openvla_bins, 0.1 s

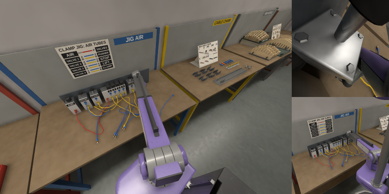R -56 -92 1183, -27 72 64, 86 -12 50, 0, tips 16 37 104, 19 59 104, 7 33 70, -8 28 64, -17 31 56. Base. Camera 838, 0 -68 -73

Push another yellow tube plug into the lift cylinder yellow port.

128 128 128 126 130 127 1 128 128 128 128 128 128 128 128 128 128 128 128 128 128 128 128 128 128
